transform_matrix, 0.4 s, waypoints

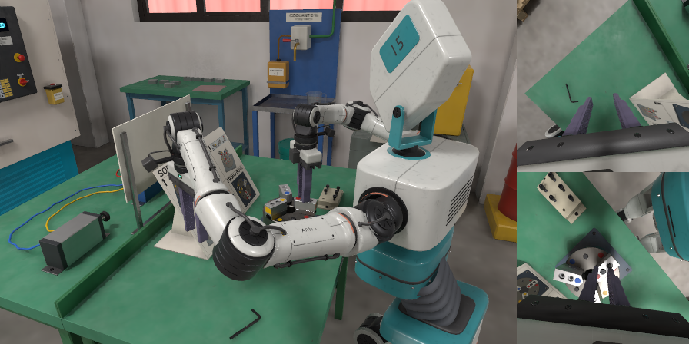R 350 44 135, 0 0 -100, -86 51 0, 22. L 380 440 198, 0 0 -100, 99 -16 0, 50. Base. Camera -234 885 697, 61 -67 -42, -74 -67 -2
right matrix: -0.508 -0.862 0.001 0.350 -0.862 0.508 -0.001 0.044 0.000 -0.001 -1.000 0.135; gripper: 0.022
left matrix: 0.160 0.987 0.000 0.380 0.987 -0.160 -0.001 0.440 -0.001 0.001 -1.000 0.198; gripper: 0.050
base: 0.000 0.000 0.000

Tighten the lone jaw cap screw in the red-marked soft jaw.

right gripper: 0.000
left matrix: 0.159 0.987 0.000 0.380 0.987 -0.159 -0.002 0.440 -0.002 0.000 -1.000 0.198
